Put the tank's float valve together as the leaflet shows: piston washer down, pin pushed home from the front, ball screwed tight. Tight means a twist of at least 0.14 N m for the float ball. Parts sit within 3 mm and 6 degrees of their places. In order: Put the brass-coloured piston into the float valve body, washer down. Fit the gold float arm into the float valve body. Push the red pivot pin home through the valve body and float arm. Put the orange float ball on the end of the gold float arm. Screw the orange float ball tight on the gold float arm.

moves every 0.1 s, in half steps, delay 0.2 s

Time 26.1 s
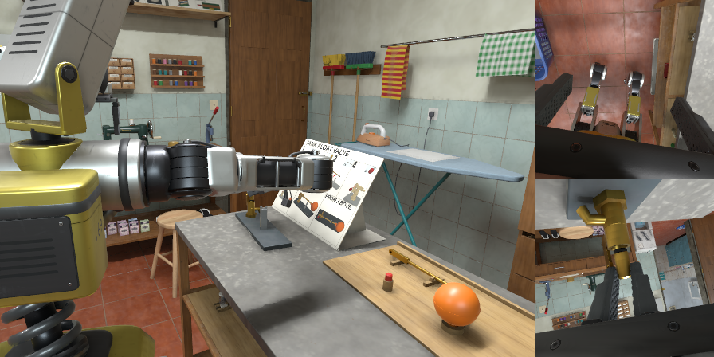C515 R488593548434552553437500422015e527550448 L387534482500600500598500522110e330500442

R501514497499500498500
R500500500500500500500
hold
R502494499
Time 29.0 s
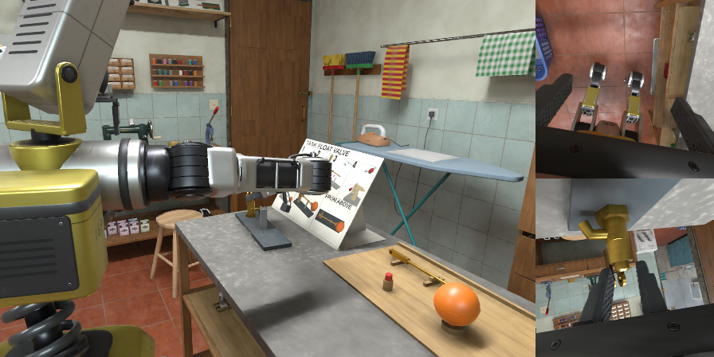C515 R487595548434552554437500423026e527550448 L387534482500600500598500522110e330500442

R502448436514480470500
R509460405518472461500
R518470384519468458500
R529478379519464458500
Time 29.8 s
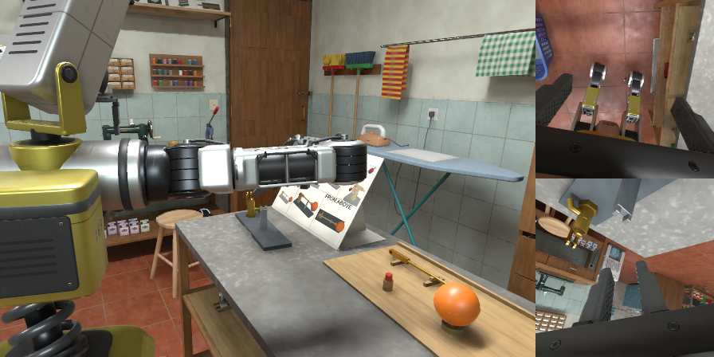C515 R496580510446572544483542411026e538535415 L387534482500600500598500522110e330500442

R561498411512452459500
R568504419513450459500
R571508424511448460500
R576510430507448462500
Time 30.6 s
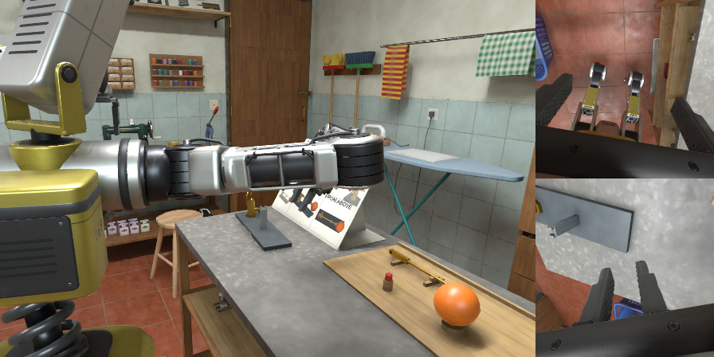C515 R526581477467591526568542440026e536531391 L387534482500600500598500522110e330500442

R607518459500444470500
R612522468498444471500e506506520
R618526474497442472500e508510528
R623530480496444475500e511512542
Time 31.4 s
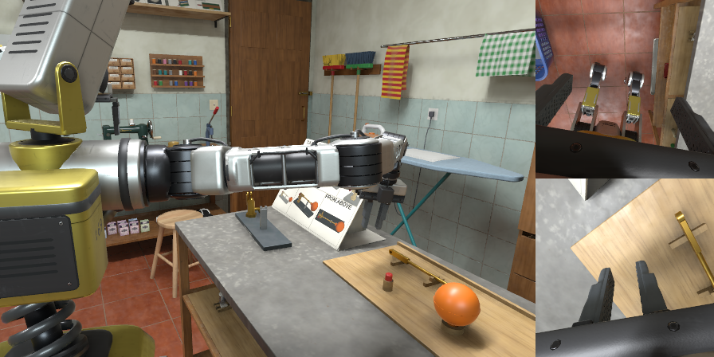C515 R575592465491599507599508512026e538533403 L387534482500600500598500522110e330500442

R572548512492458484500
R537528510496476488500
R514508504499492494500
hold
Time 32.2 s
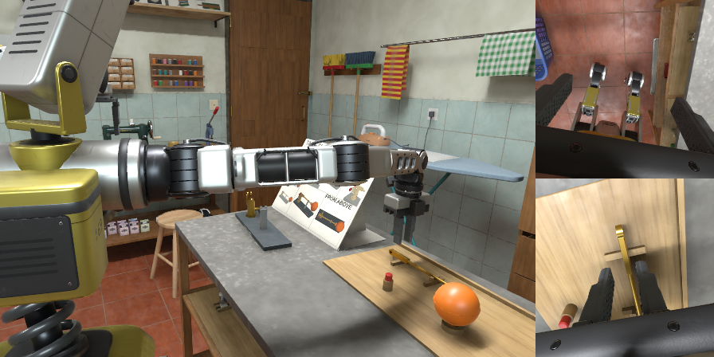C515 R590600467500600500592500540026e538537418 L387534482500600500598500522110e330500442

R504544500500502500500
R503550501
R501542502
R500532500
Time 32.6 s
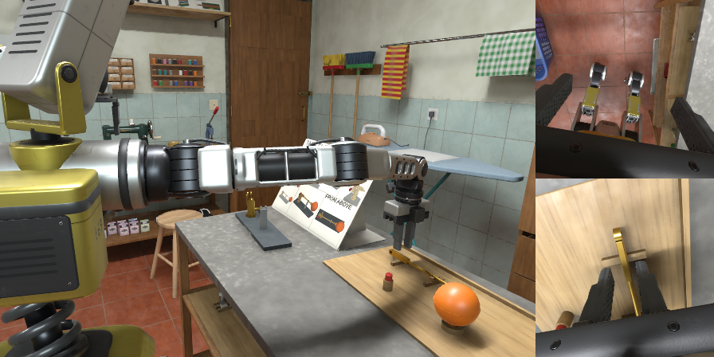C515 R591608467500600500592500539026e538538420 L387534482500600500598500522110e330500442

R500524500
R500514500
hold
hold
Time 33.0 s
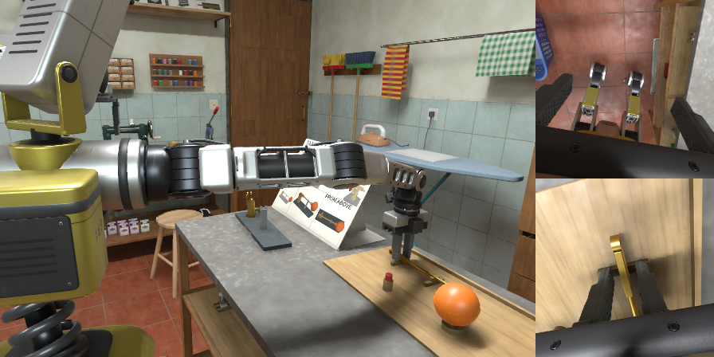C515 R591613467500600500592500539026e537539422 L387534482500600500598500522110e330500442

R500500500500500500489
hold
hold
hold
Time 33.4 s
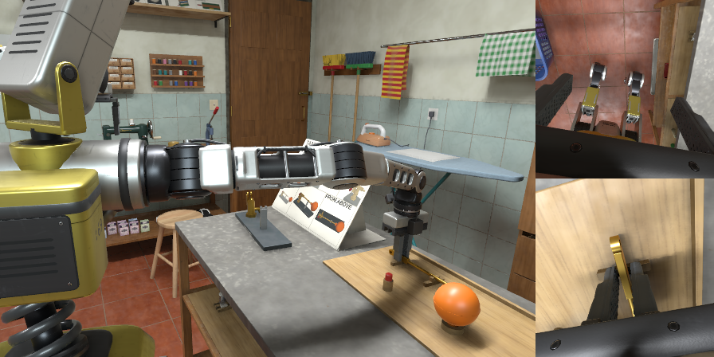C515 R591613467500600500592500539015e537539422 L387534482500600500598500522110e330500442

R500500500500500500485
hold
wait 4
R502470499
R496444497
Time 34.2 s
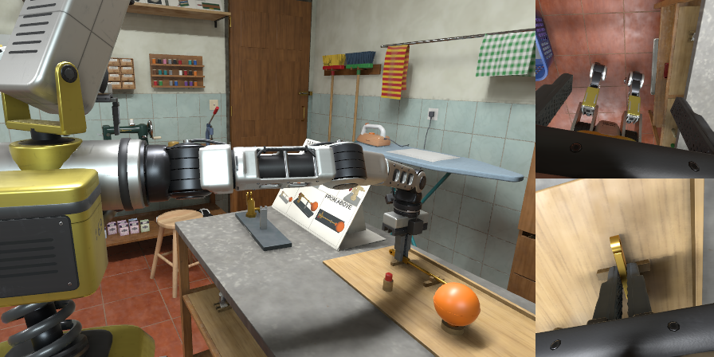C515 R591613467500600500592500539007e537539422 L387534482500600500598500522110e330500442

R468436494e507482440
R434444492
R410448493
R393450495
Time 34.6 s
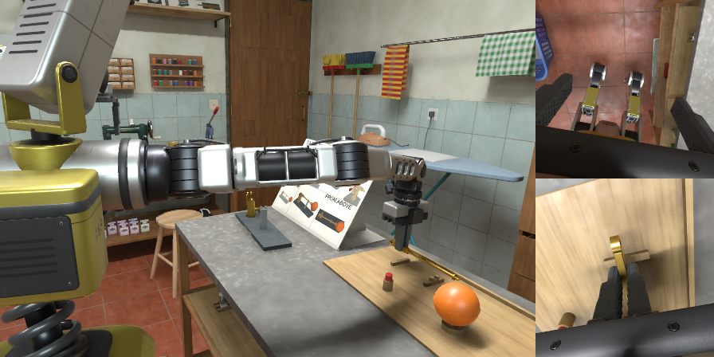C515 R586603466500600500592500539007e538536411 L387534482500600500598500522110e330500442

R381456502
R377464506499502503500e493486456
R376468514e495494473
R376468522e498496492
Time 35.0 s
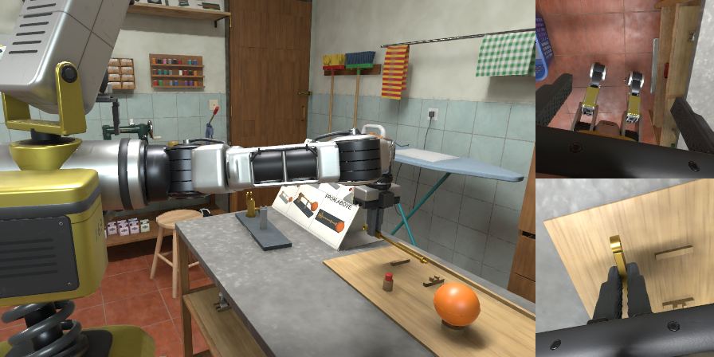C515 R564593465501600500592499539007e537530397 L387534482500600500598500522110e330500442

R379470532e503502514
R384472541498502501500
R389476554
R390482565
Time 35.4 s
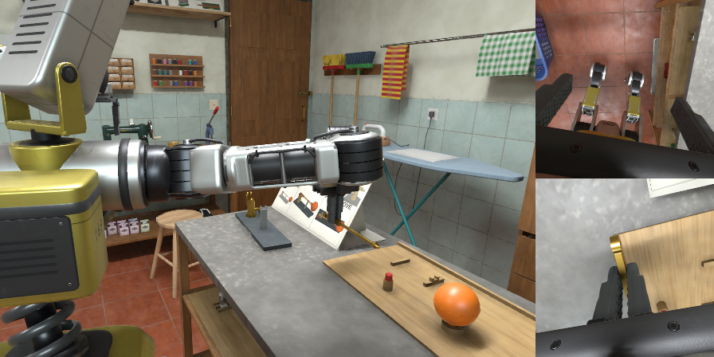C515 R542587469501600500593499538007e537530397 L387534482500600500598500522110e330500442

R396484573
R404488580501502502500
R413494589
R422498596
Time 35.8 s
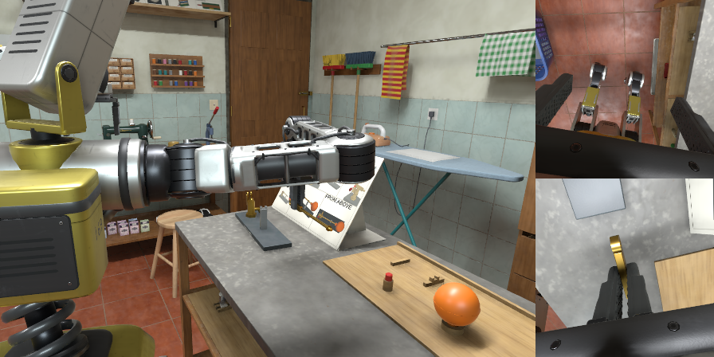C515 R516582484501600500593499537007e538535419 L387534482500600500598500522110e330500442

R430498603
R435498609
R444506613500502500500e436522611
R455514616
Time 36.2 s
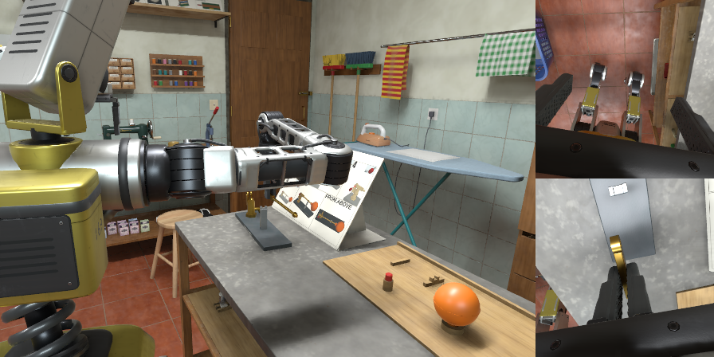C515 R500581505500600500593500536007e529543445 L387534482500600500598500522110e330500442

R466518620
R473524620
R482532607
R493540585
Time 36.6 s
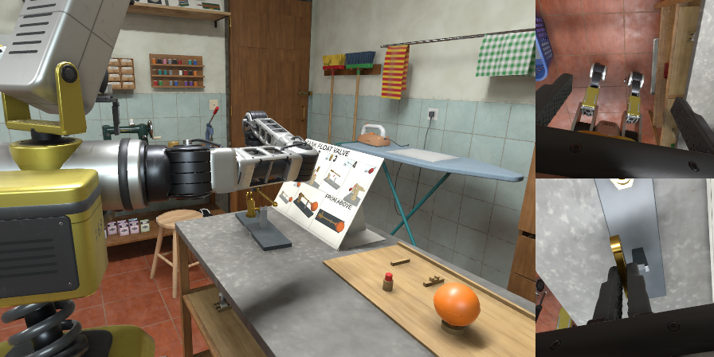C515 R490584530499600499594501535007e511545467 L387534482500600500598500522110e330500442

R500530552
R504512520
hold
R504500500
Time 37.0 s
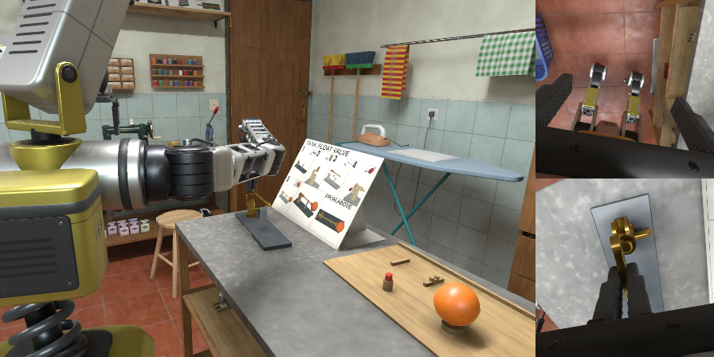C515 R488591545500600499594501535007e499545475 L387534482500600500598500522110e330500442

R503500501499502498500
hold
R500498500500500500500
R500500500
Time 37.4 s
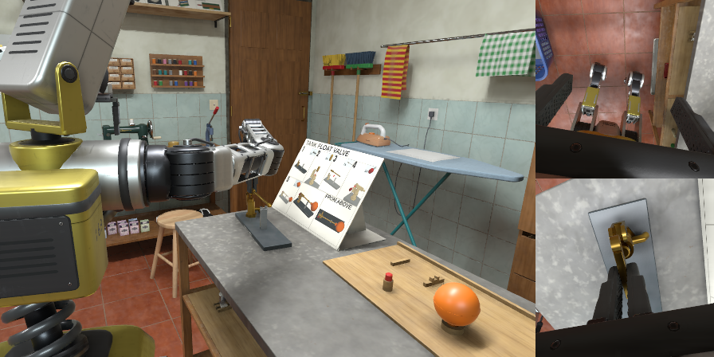C515 R488591545500600500594500535007e499545475 L387534482500600500598500522110e330500442

R500504500
R501508502
R499508503
R499506503
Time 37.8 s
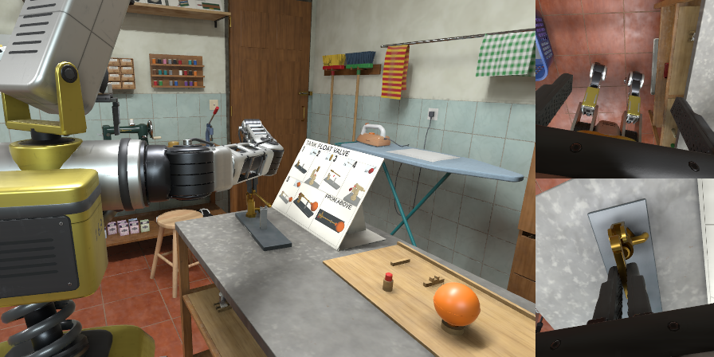C515 R488592546500600500594500535007e498545475 L387534482500600500598500522110e330500442

R501504502
R500504500
R500504500
R500504500
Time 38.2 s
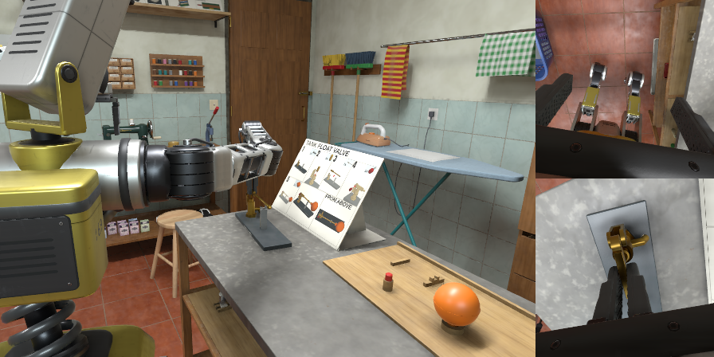C515 R488593546500600500594500535007e498546475 L387534482500600500598500522110e330500442

R502504499
R500504500
hold
R499502498
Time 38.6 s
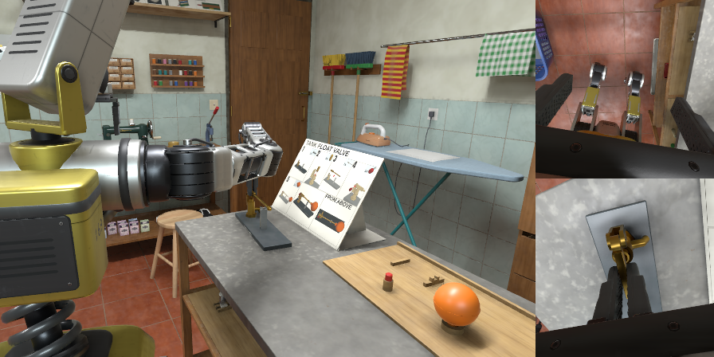C515 R489594546500600500594500535007e498546475 L387534482500600500598500522110e330500442

hold
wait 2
R500502500
R500506500
R498510501
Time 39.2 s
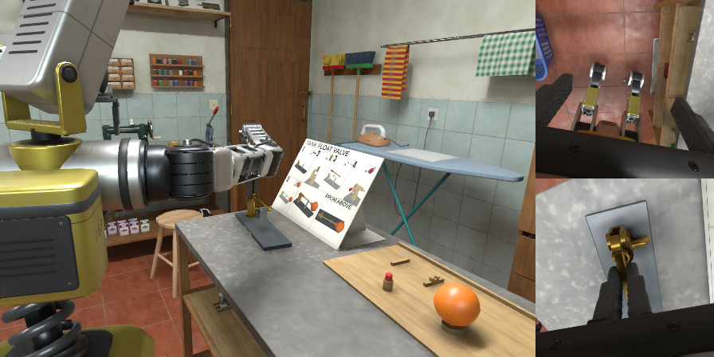C515 R488594546500600500594500535007e498547475 L387534482500600500598500522110e330500442

R498510501
R499508503
R501506502
R500506500
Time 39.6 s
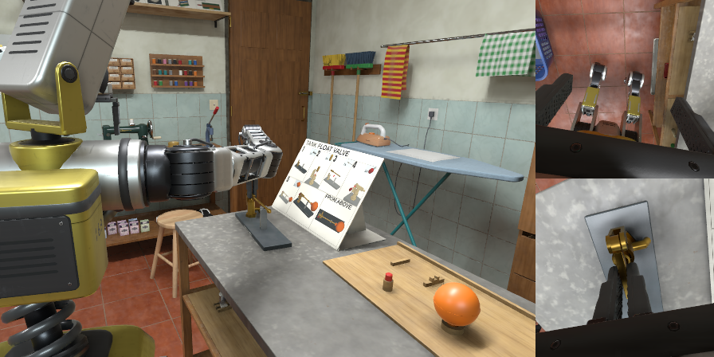C515 R488596546500600500594500535007e498547475 L387534482500600500598500522110e330500442

R499506498
R500506500
hold
R500500500
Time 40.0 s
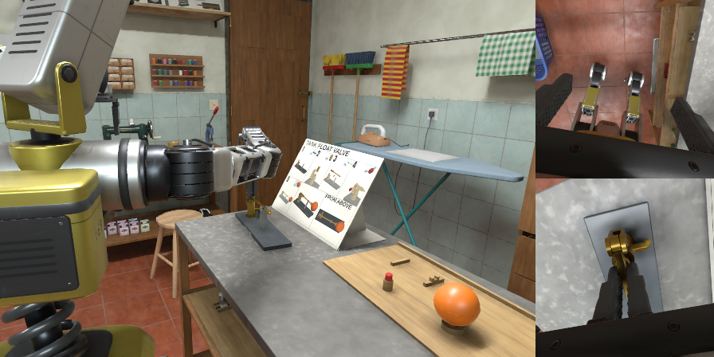C515 R488597546500600500594500535007e497548475 L387534482500600500598500522110e330500442

hold
hold
hold
hold
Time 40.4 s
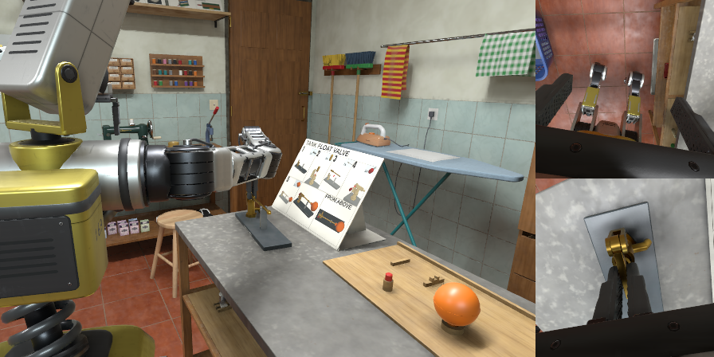C515 R488597546500600500594500535007e497548475 L387534482500600500598500522110e330500442

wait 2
R502500499
hold
R502500499500500500515
R500500500500500500511
hold
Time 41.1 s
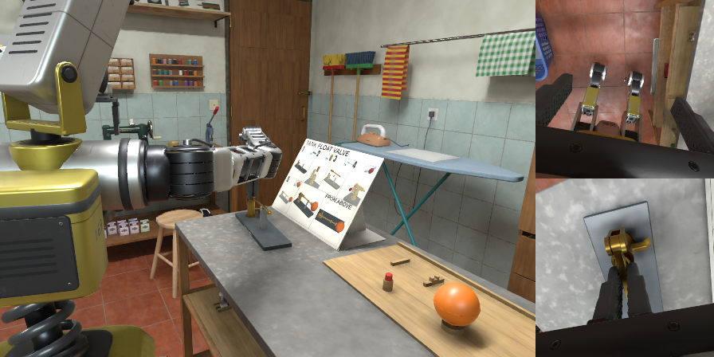C515 R488597546500600500594500535007e498548475 L387534482500600500598500522110e330500442

hold
R499496498
R501472497500502500500
R505448488498506501503
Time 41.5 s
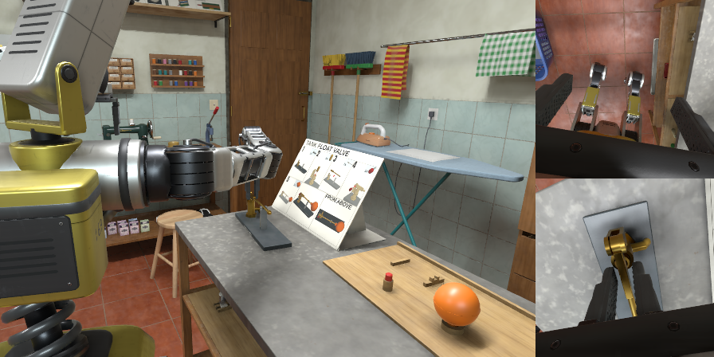C515 R488597546500600500594500535018e498548475 L387534482500600500598500522110e330500442

R514442454497514504500
R528452415494520506500
R541464390492524506500
R547474383491524505503
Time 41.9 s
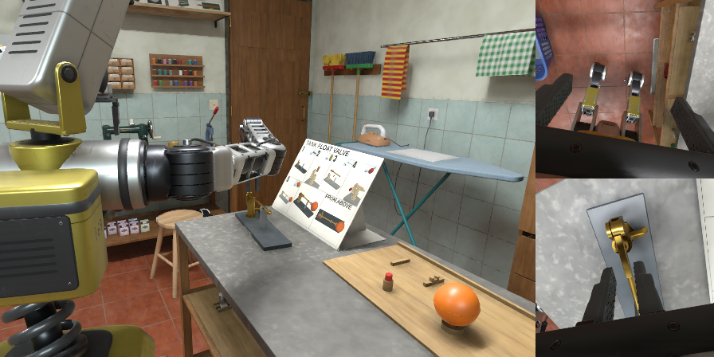C515 R490587539499600499596501528021e508545469 L387534482500600500598500522110e330500442

R550480381491524505500
R554484383489526506500
R558488383489528506500
R563492383489528506503
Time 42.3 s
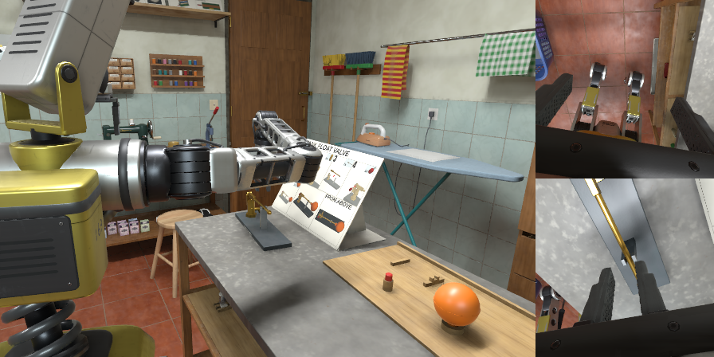C515 R499582518495600495599505513024e523545454 L387534482500600500598500522110e330500442

R568498385488528507500
R573502389487528505500
R576504396487528505500
R579504402488528504503e510464404
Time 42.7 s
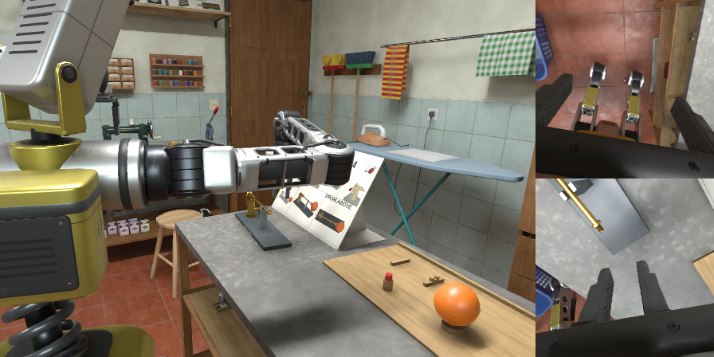C515 R514580491489599489599510490027e537537425 L387534482500600500598500522110e330500442

R583506404488530502500e503474412
R586510407486530503500
R591516411486528503500
R593518415487526500500
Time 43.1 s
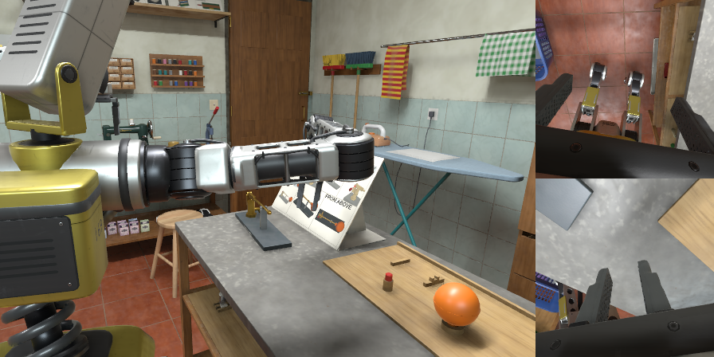C515 R532582470484597483594510468030e538530406 L387534482500600500598500522110e330500442

R595520418487526500500
R598524421487526500500
R601530426486524499500e499500498
R600536433487522498500e506514515
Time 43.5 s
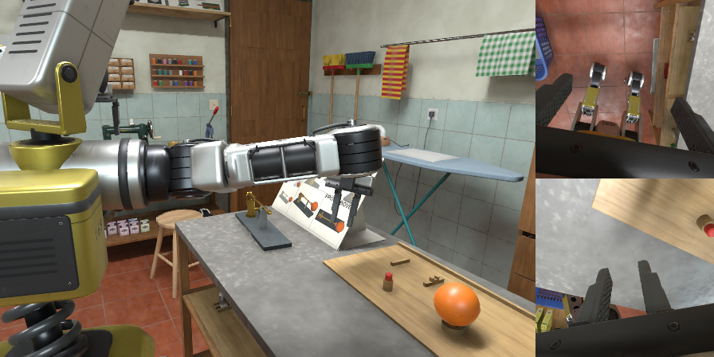C515 R549585455479595478587508451030e537527399 L387534482500600500598500522110e330500442

R587544447487522498500
R567546460488520499500
R538532478492512497500
R513512495496504497500
